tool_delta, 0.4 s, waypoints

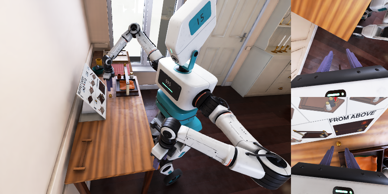R -243 742 979, 1 100 1, 11 -1 99, 45. L 128 659 315, 0 100 0, 68 0 73, 55. Base. Camera 837, 6 64 77, 100 -9 0

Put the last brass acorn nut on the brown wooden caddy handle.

R503495579501501496500 L500500500 B500500500
